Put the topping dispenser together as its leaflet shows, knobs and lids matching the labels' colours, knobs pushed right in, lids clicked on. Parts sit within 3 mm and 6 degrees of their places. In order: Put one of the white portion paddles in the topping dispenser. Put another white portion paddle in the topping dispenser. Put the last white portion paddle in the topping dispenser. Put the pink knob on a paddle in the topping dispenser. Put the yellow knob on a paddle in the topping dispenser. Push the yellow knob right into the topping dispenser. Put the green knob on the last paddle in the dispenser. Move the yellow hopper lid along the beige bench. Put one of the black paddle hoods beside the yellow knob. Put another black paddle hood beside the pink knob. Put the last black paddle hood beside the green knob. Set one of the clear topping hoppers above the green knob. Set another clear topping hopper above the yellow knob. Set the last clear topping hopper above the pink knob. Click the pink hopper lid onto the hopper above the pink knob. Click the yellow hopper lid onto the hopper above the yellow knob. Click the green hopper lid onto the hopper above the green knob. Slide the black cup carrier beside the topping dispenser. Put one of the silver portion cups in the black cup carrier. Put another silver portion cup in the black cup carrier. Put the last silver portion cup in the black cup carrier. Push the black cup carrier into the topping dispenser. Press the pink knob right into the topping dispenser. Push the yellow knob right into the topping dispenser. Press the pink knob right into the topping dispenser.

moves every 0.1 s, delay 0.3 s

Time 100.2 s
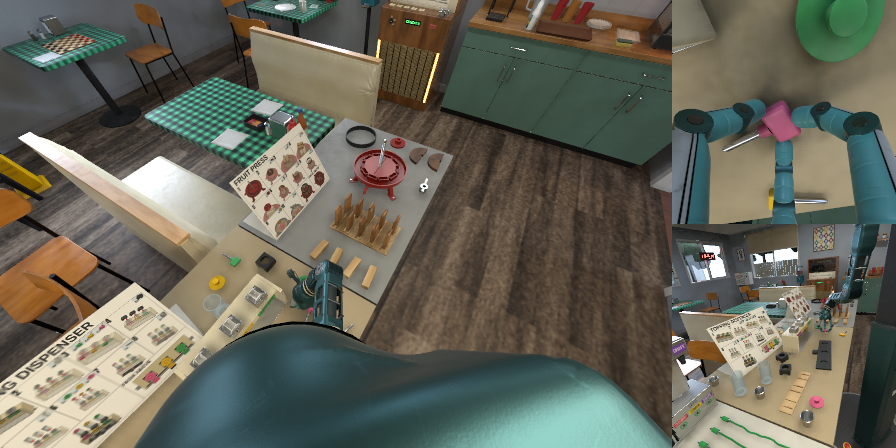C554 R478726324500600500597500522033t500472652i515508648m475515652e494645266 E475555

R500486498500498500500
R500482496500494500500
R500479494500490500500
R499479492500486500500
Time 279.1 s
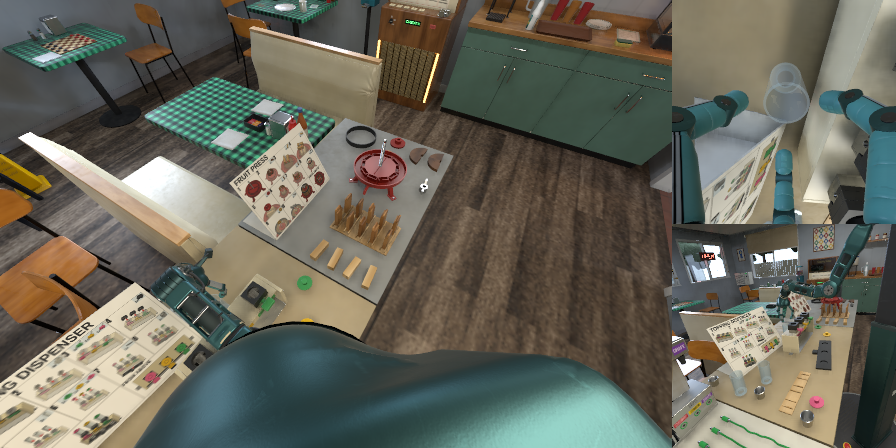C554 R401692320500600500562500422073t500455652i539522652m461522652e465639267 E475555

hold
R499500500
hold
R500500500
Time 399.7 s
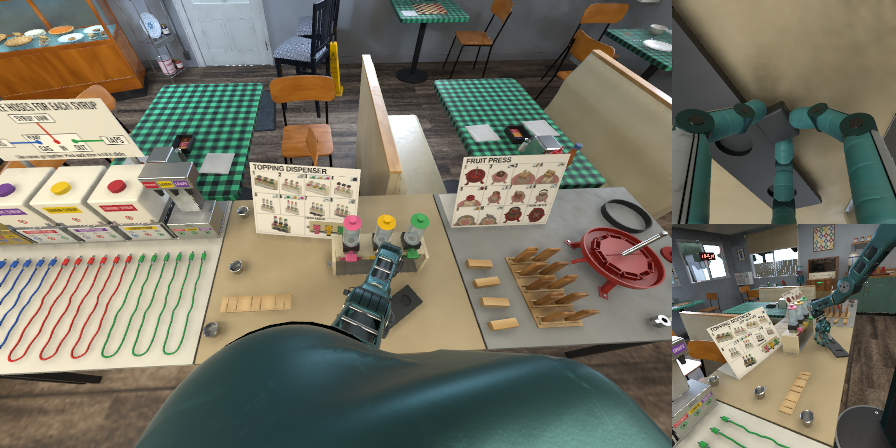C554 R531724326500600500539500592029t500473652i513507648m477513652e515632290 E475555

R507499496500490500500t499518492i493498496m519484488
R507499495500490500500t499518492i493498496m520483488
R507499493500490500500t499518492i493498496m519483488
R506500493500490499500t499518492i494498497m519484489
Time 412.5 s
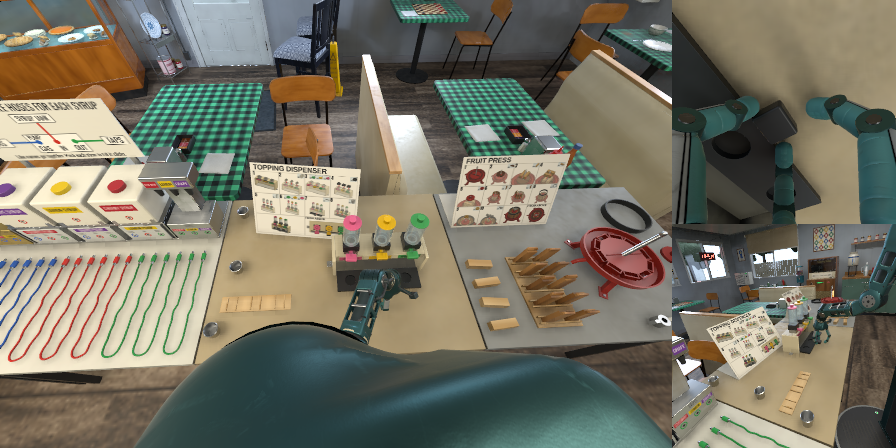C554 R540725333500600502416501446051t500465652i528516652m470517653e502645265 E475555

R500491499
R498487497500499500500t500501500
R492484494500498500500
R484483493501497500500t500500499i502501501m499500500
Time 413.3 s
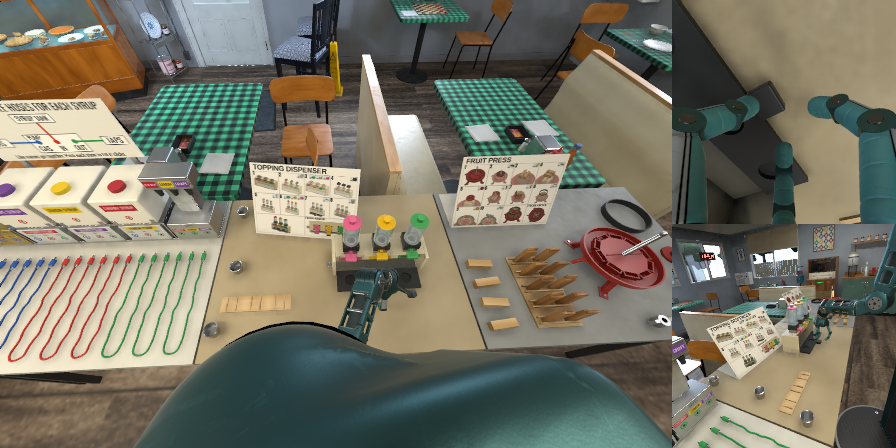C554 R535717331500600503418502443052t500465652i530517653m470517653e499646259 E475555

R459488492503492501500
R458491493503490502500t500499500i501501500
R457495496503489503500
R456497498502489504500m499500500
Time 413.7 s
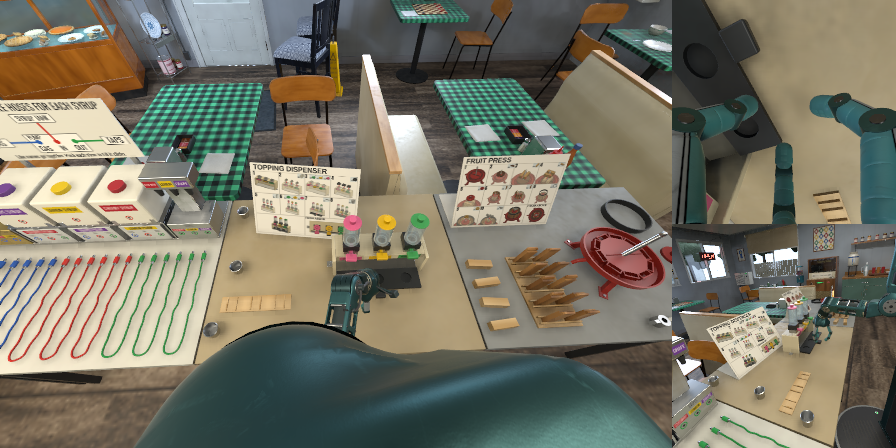C554 R519709327501600508424506435055t500464653i531518652m469518653e495648248 E475555

R455496499503489504500
R456494498503489504500t500499500
R457494498503488504500
R458495497503488504500
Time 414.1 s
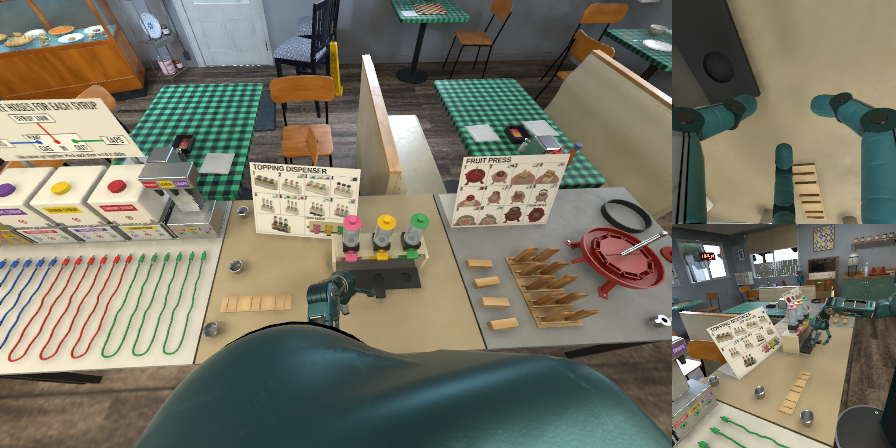C554 R497707326496599513437507423057t500463653i532518652m468518653e495647239 E475555

R457496497504489503500
R457497495503489503500i501501500m499501500
R458497490502489503500
R459498485502489503500
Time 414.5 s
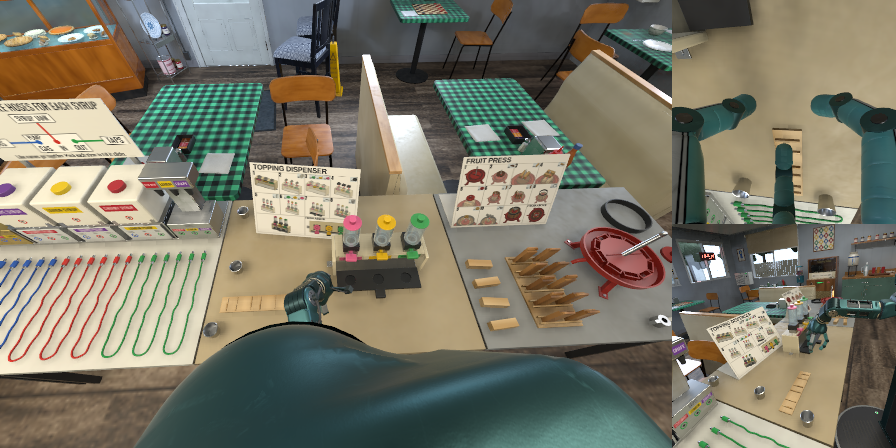C554 R481705325489598516449508414057t500462653i532518652m468518653e497647238 E475555

R459499481502488503500
R460499480501488503500t500499500
R462498479501489503500
R463498479501489503500
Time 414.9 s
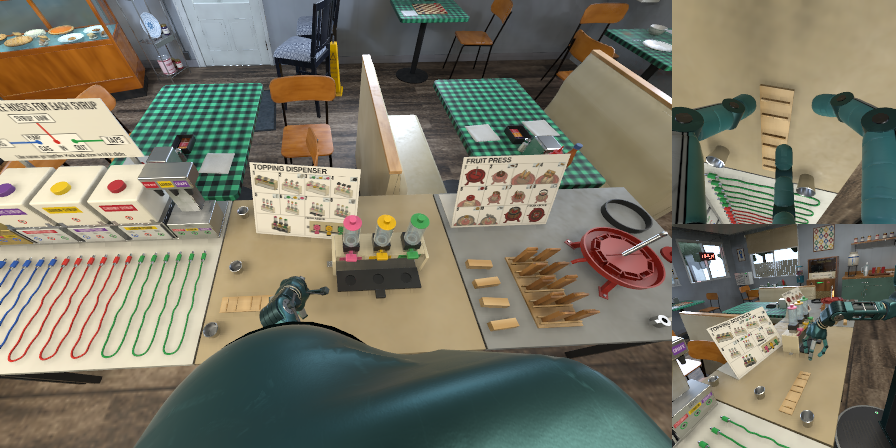C554 R462703320484597518464511408059t500462653i533519652m467519653e499647237 E475555

R463498480501488503500
R462498480501488503500i501501500m499500500
R463499479501489503500
R464499478501489503500
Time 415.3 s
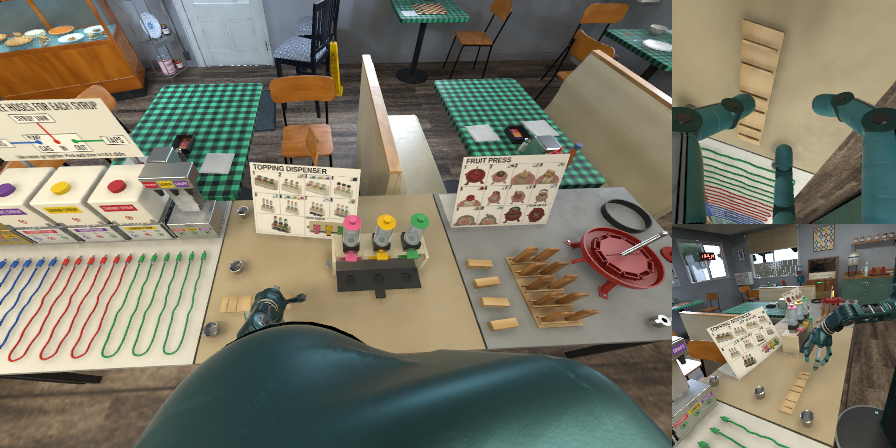C554 R444702309477596516482512402060t500462653i533519652m467519653e502647239 E475555

R468499475501489502500
R471500470501489502500
R476500465500490502500
R480500460500490502500t500499500
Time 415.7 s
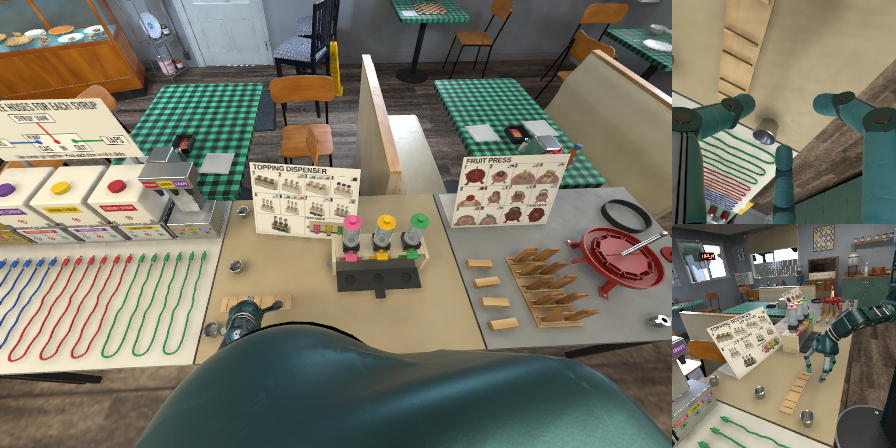C554 R430702301472595514496514401061t500461653i534519652m467519653e502647241 E475555

R483500459500490502500
R483500459500490502500
R483500459500490501500
R483501459500491501500
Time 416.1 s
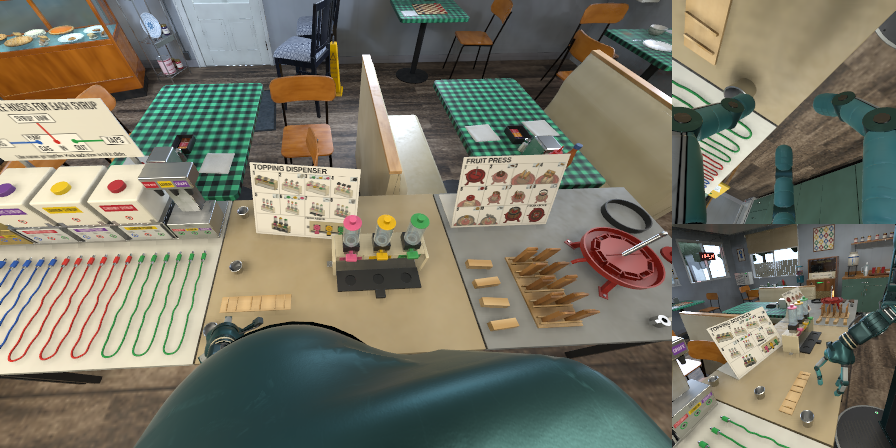C554 R420702285468594511510515402061t500461653i534519652m467519653e503647243 E475555

R483502462500491501500
R485503467500492502500
R490502475500494501500
R494500484500496501500
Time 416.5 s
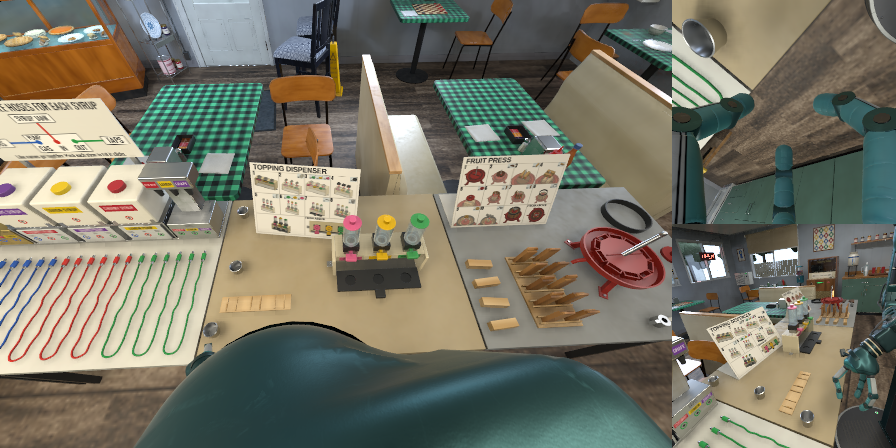C554 R412702267465593508523517404061t500461653i534519652m467519653e503647246 E475555

R497500492
R499500497499499500500
hold
hold
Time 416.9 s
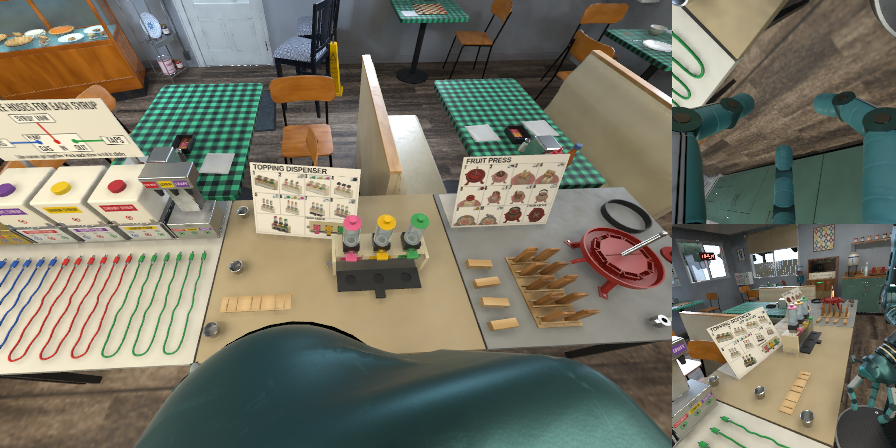C554 R408703258463593506531518407061t500461653i534520652m467519653e500647247 E475555

hold
B507500494
B518500484
B531499472
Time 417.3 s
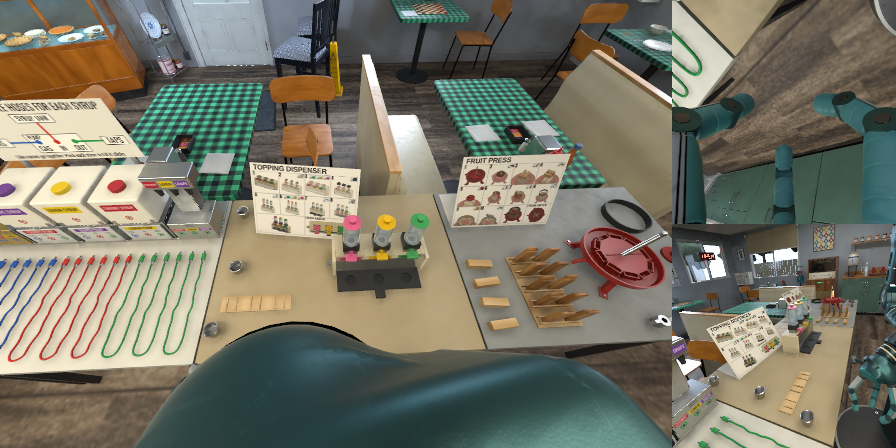C554 R408703257463593505531517407061t500461653i534520652m467519653e500647247 E475555

R499501505 B543499461
B553498453
B559497447
R500501502 B563497443
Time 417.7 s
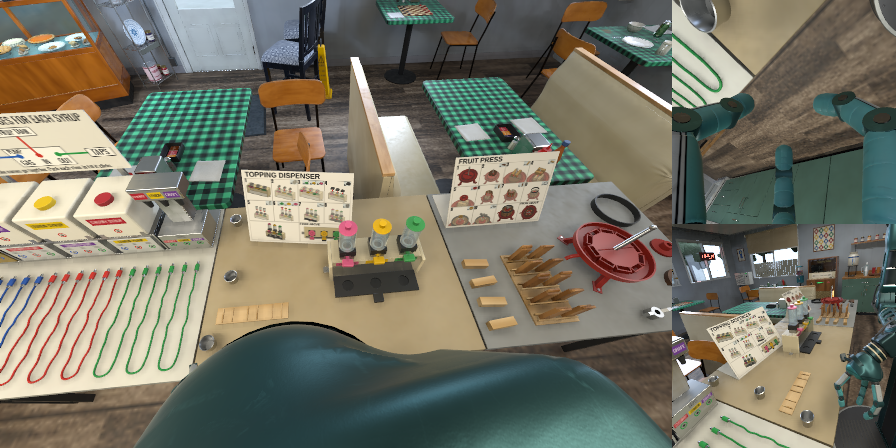C554 R408703258463593505531518407061t500461653i534520652m467519653e500648247 E475555

R501500501 B564497443
B562497444
B558497447
B550497455
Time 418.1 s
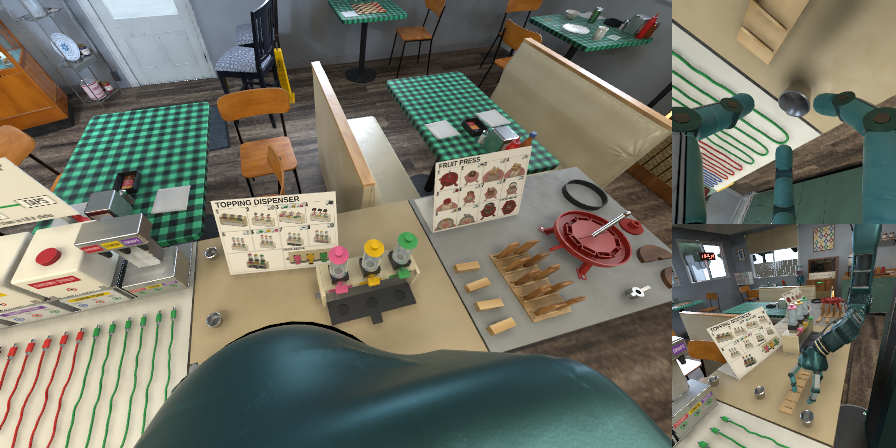C554 R408703258463593505531517407061t500461653i534520652m467519653e502647243 E475555

B541498464
B529499476
B517499487
R501499495
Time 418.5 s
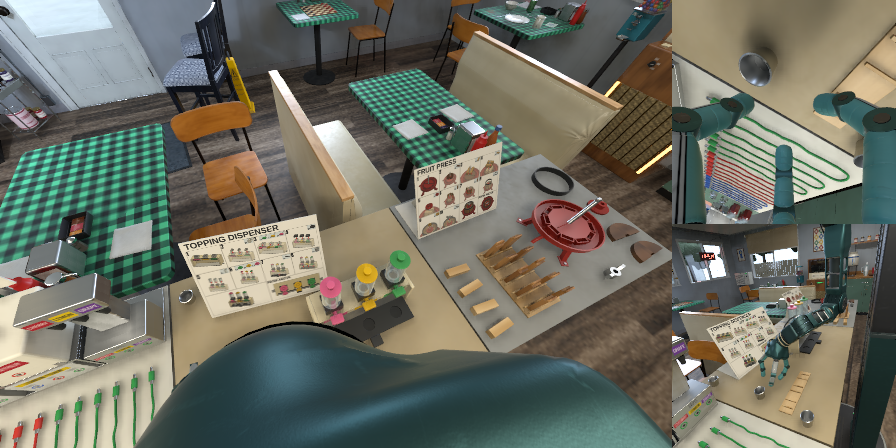C554 R409703257463593504531517406061t500461653i534520652m467519653e502647243 E475555

hold
hold
hold
R500500502
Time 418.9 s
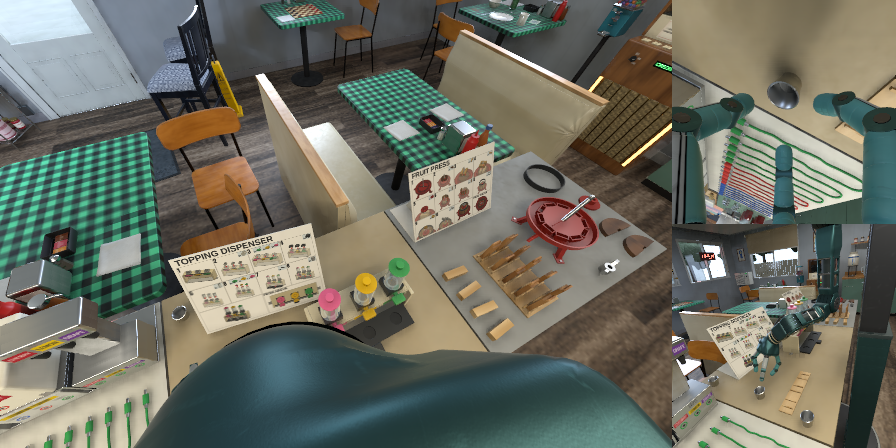C554 R408703257463593504531517407061t500461653i534520652m467519653e500647246 E475555

hold
hold
hold
hold
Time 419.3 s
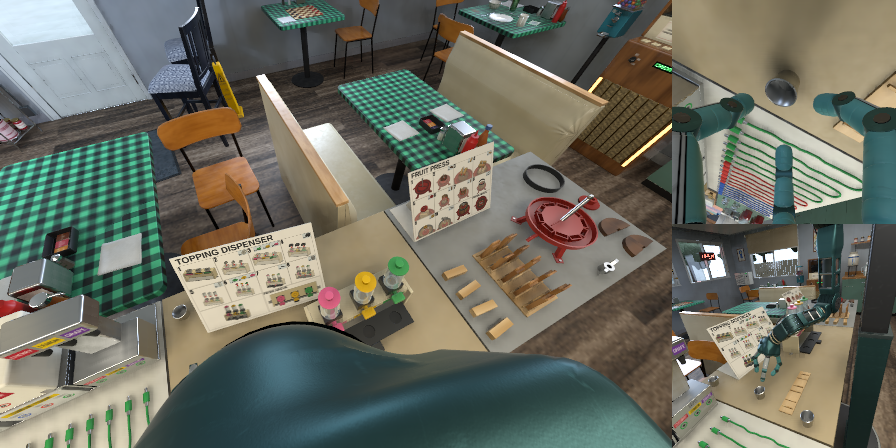C554 R408703257463593505531517407061t500461653i534520652m467519653e500647247 E475555

hold
R498504501 B500500500
R496507502
R494510501
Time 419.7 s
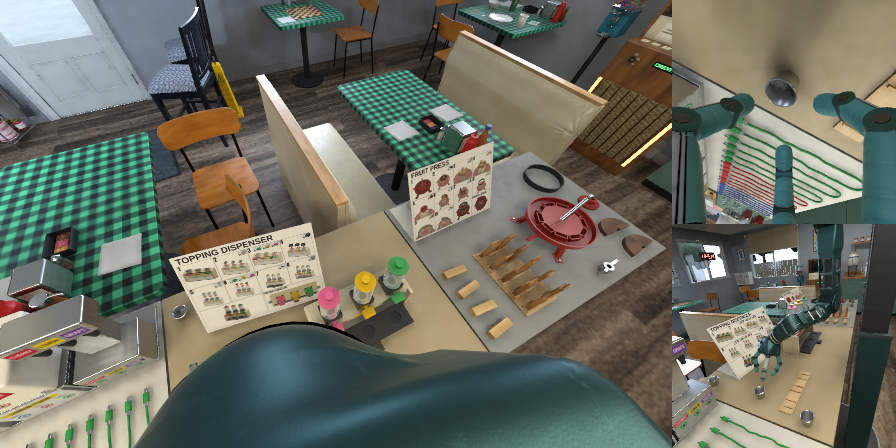C554 R408703258463593505531517407061t500461653i534520652m467519653e500647247 E475555

R493513500
R492515500
R491516501
R491516501
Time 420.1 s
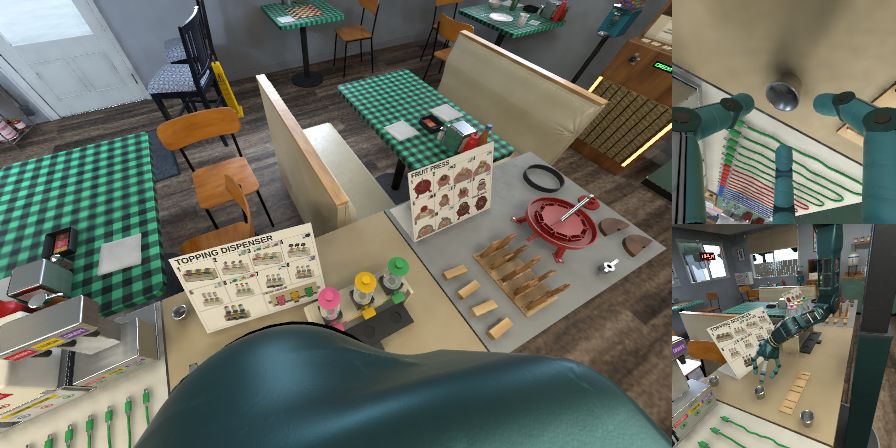C554 R406706258463593505531517407061t500461653i534520652m467519653e498647246 E475555

R491515502
R493514501
R495513500t500501500
R497511500
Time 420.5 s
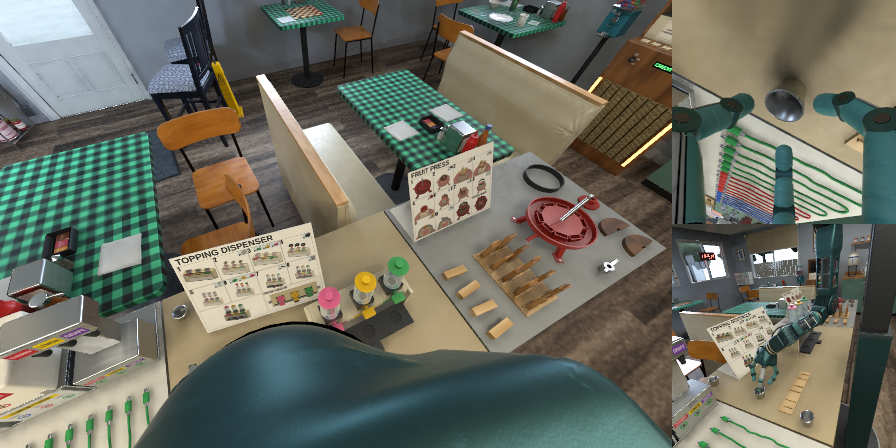C554 R402713258463593505531517407061t500461653i534520652m467519653e494648246 E475555

R499510500t500503500i498499500m502499500
R499509500t500504499i495497499m506497499
R498509500t500503500i498499500m502499500
R498507500t500503499i497498499m504498499
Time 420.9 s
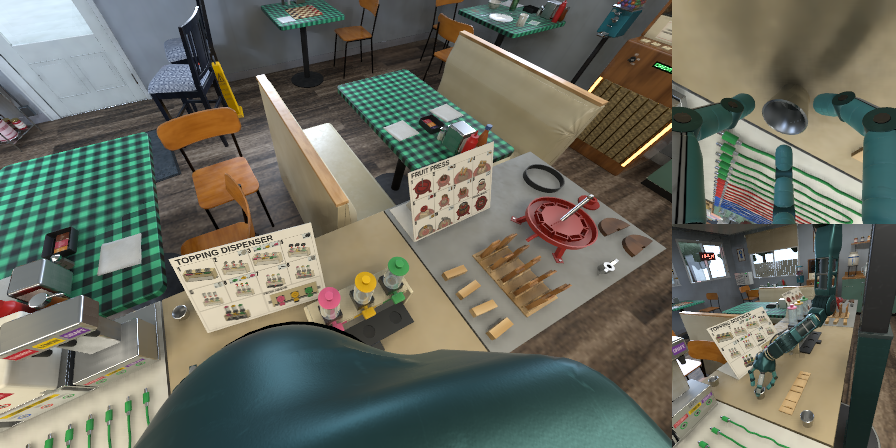C554 R401719258463593505531517407061t500461653i534520652m467519653e490647246 E475555

R499505500t500500501i500500501m499501500
Rt500499500
hold
hold
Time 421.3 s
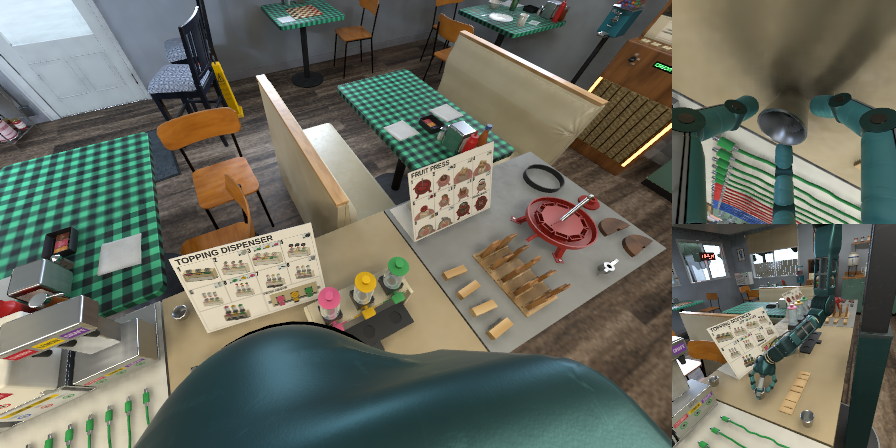C554 R400722258463593505531517407053t500465652i531518652m470517652e488647245 E475555

R500500500t500505500i495497500m504498500
Rt500505500
Rt500505500i495497499
Rt500505500i496497499m504498500
Rt500504500i497498500m504498500
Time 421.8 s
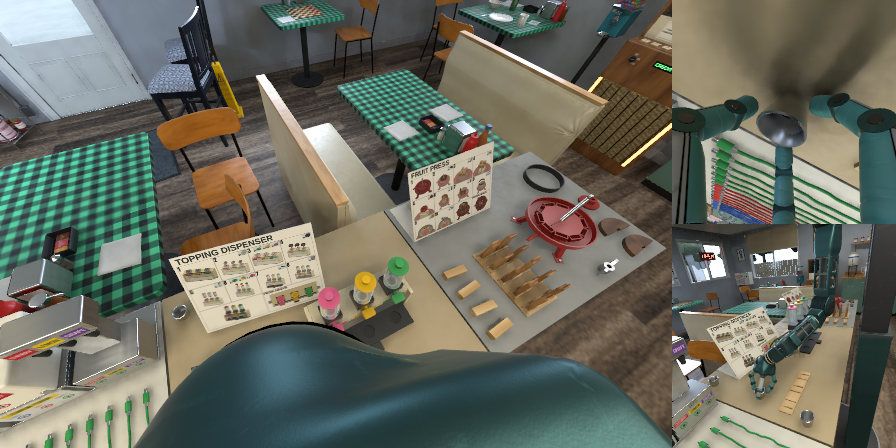C554 R400722258463593505531517407051t500466652i529517653m470517652e487647245 E475555

Rt500502499i497498499m503499499
Rt500504498i493496497m507496497
Rt500508497i488493495m511494496
hold
hold
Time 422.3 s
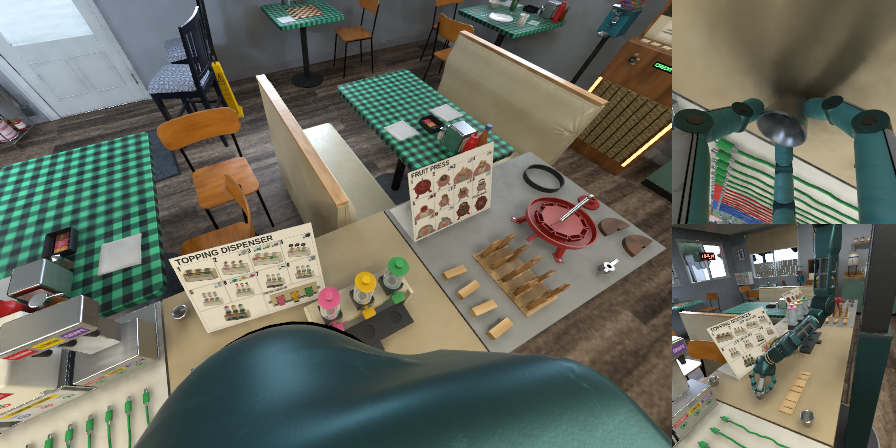C554 R400722258463593505531517407043t500470653i526515653m473515653e487647245 E475555

R500497500i490494496
R500494501
R501492501
R501489500
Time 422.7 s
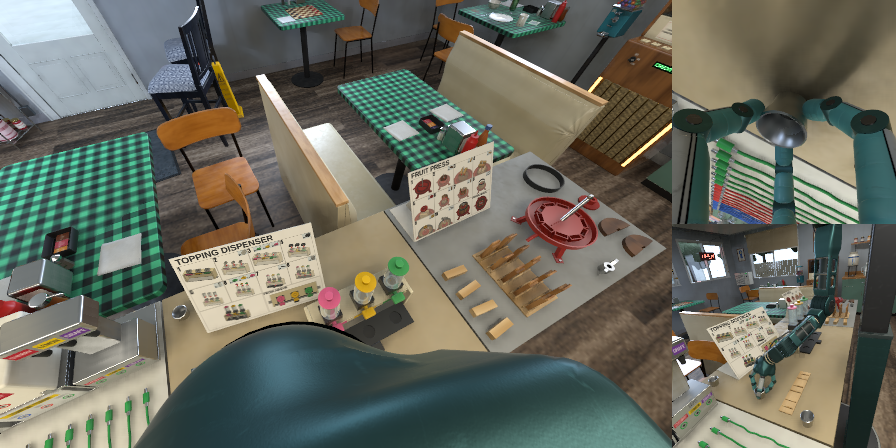C554 R400722258463593505531517407041t500471652i524514652m474515652e487647245 E475555

R502486500
R503483502
R504482503
R505482504
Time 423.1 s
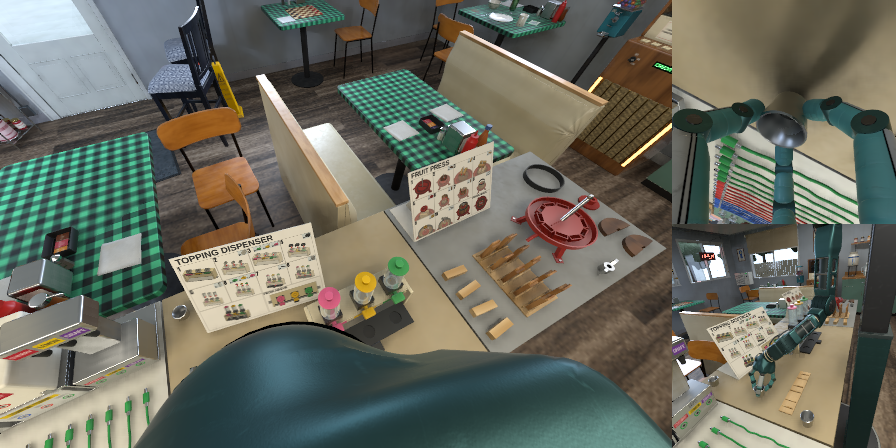C554 R400719258463593505531517407041t500471652i524514652m474515652e489647245 E475555

R505486503
R503490502
R501495501
R500498500
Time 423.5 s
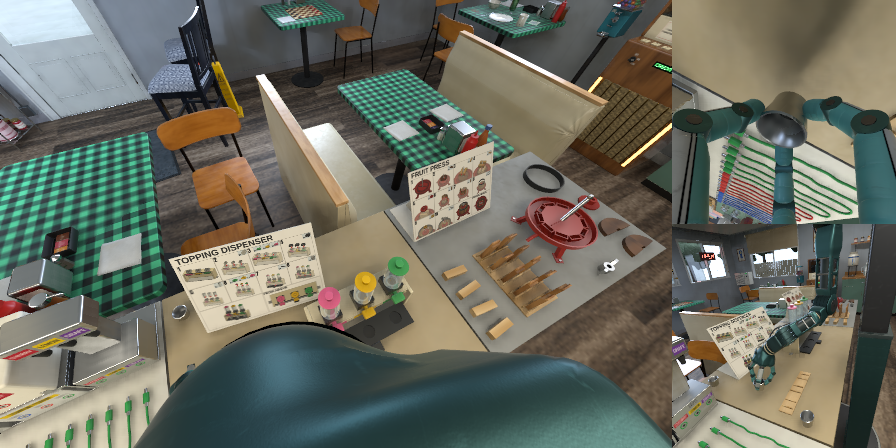C554 R402712260463593505531517407041t500471652i524514652m474515652e493648246 E475555

hold
hold
B499500500
B492500500
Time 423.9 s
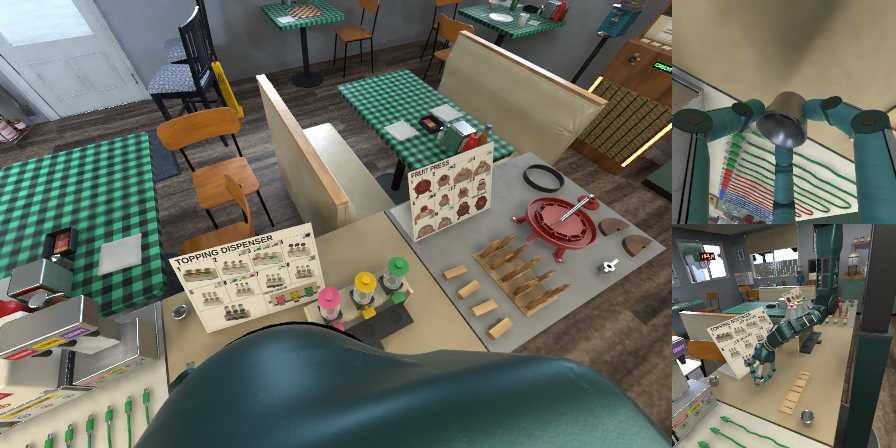C554 R402709260463593505531517407041t500471652i524514652m474515652e494648246 E475555

B480500500
B466500499
B454500498
B445500499
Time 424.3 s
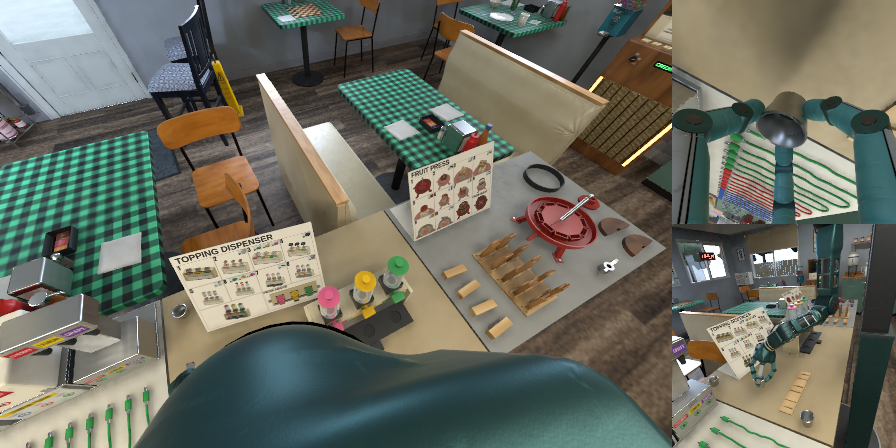C554 R403709259463593504531517406041t500471652i524514652m474515652e495647244 E475555

B439500499
B439500499
B443500499
B451500500
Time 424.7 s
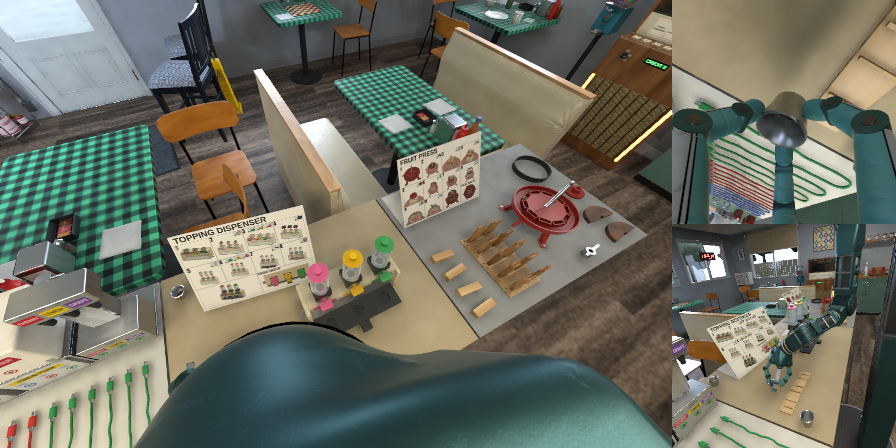C554 R402709260463593505531517407041t500471652i524514652m474515652e492648249 E475555

B461500500
B474500500
B488500500
hold
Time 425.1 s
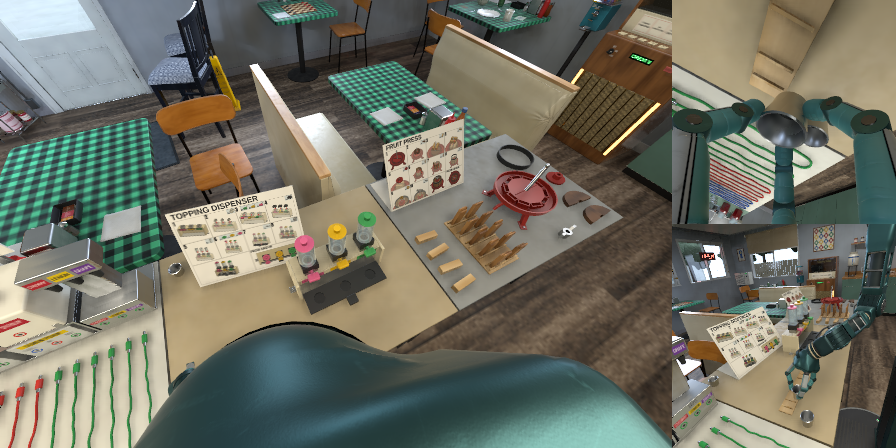C554 R402709261463593505531518407041t500471652i524514652m474515652e492648249 E475555

hold
hold
hold
hold
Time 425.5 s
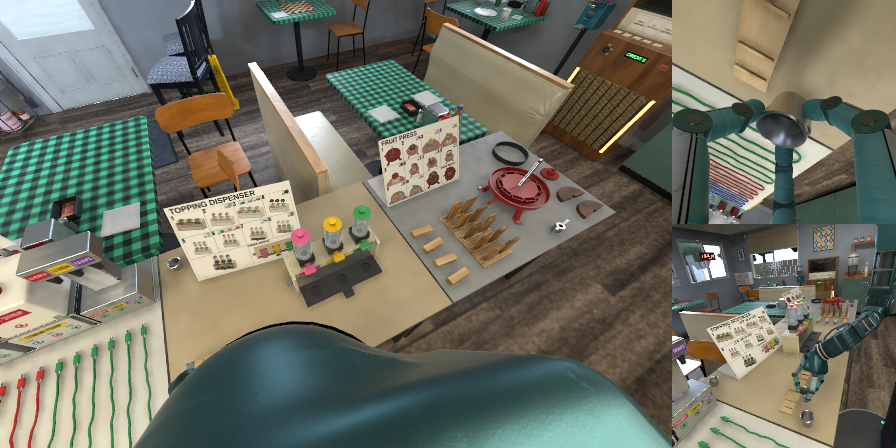C554 R402709260463593505531517407041t500471652i524514652m474515652e494648246 E475555

hold
hold
hold
R503500505500502500500
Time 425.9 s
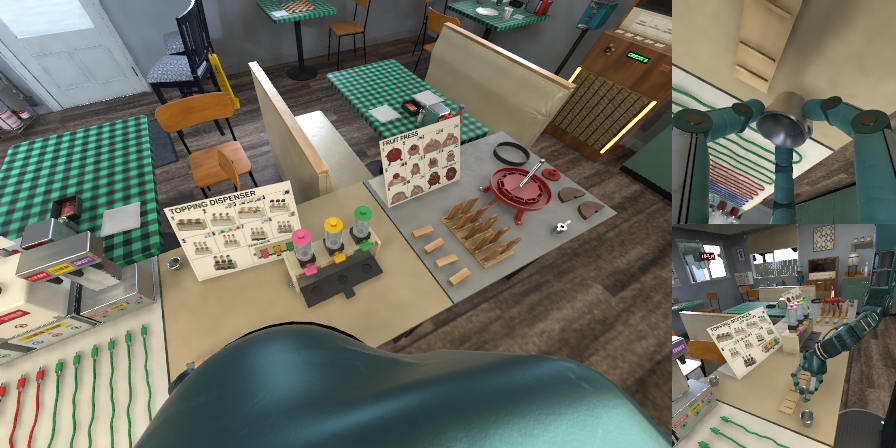C554 R402709260463593505531517407041t500471652i524514652m474515652e494648246 E475555

R509498510499505499500
R516497517499510498500
R522496524499513498500
R524496528499515499500
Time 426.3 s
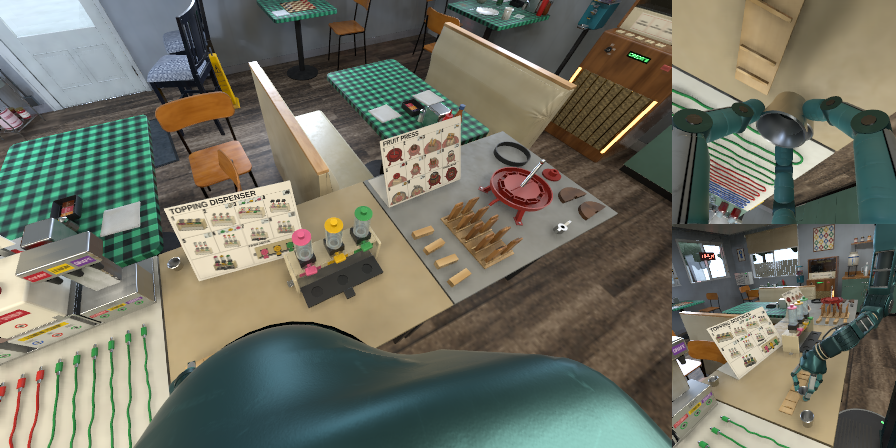C554 R404708262464593506528517405041t500471652i524514652m474515652e495648246 E475555

R524496529499516498500
R524497529500516498500
R526498528500516498500
R529498526500516499500
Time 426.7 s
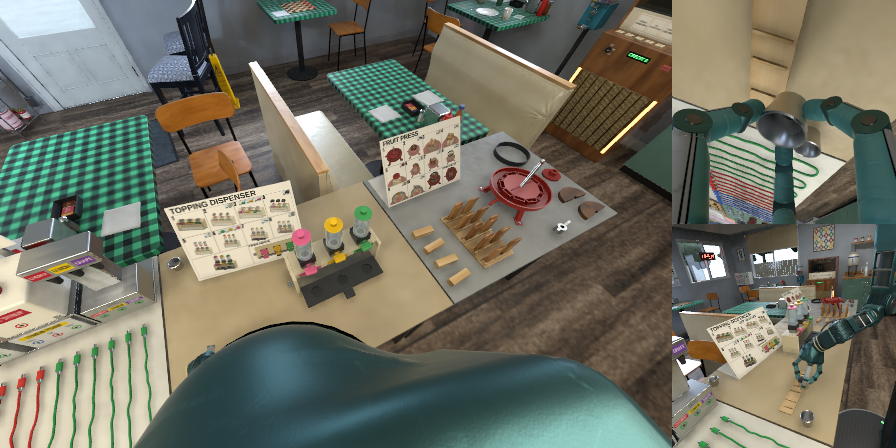C554 R412707272467594510511514402041t500471652i524514652m474515652e498648246 E475555

R532498524499516498500
R536498524499515498500
R537498524500515498500
R536499524500515498500
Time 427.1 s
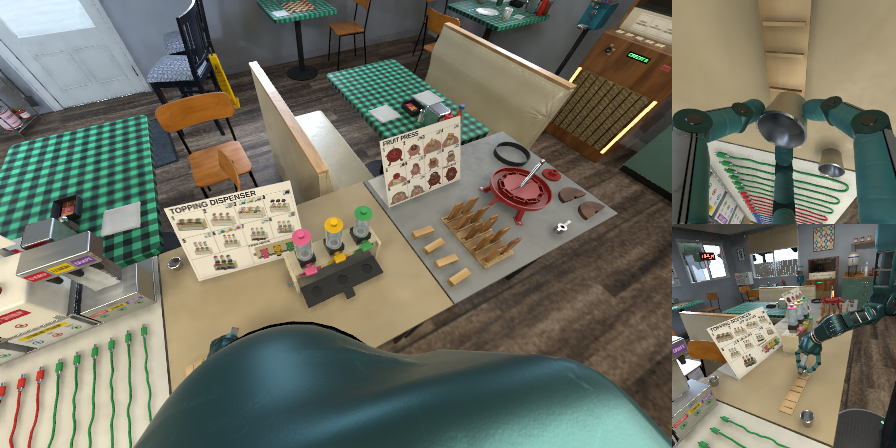C554 R425706284472595516487513402041t500471652i524514652m474515652e502647245 E475555

R535499524500515498500
R535499525500515498500
R535499526501514498500
R536499526501513499500
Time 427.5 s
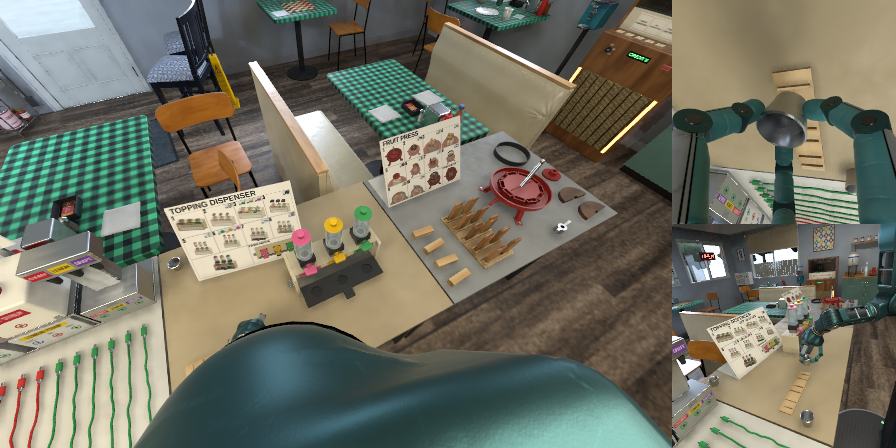C554 R440705294479596520466512407041t500471652i524514652m475515652e507647241 E475555

R537500524501512499500
R539500521502510499500
R540500519502508500500
R541499519502507500500
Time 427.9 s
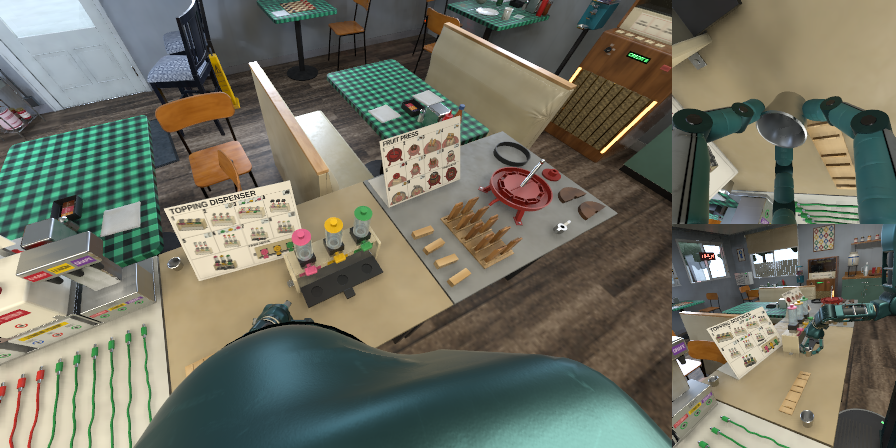C554 R458705307485596524446513417041t500471652i524514652m475515652e507646235 E475555

R541499519502506500500
R541501520502506500500
R541503520502506499500
R540503519502506499500
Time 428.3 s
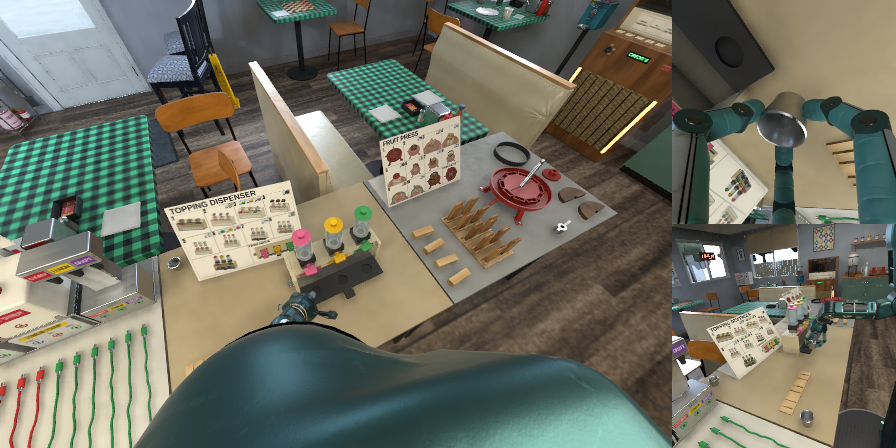C554 R473705314487595527438514423041t500471652i524514652m475515652e505645230 E475555

R539502519502506500500
R540503521501504500500
R541503523501503500500
R540502523501503500500
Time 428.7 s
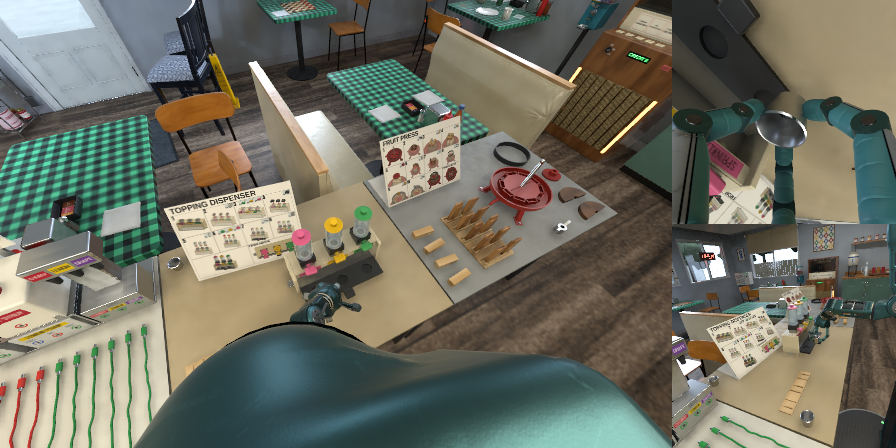C554 R491706322490595530431515429041t500471652i524514652m475515652e499646228 E475555

R539502523502503499500
R538502523
R536503522501502500500
R532503520
